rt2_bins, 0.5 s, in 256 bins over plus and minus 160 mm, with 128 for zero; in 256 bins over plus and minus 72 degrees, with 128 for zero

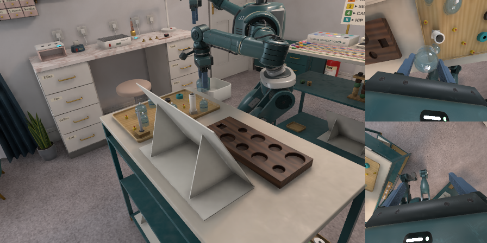R 389 -235 337, 0 0 -100, 0 -100 0, 110. L 292 389 163, 0 0 -100, 32 -95 0, 57. Base. Camera 185 1397 558, 18 -85 -50, -98 -16 -9

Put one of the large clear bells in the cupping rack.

0 128 128 128 128 128 128 0 93 201 114 128 128 163 148 128 128 128
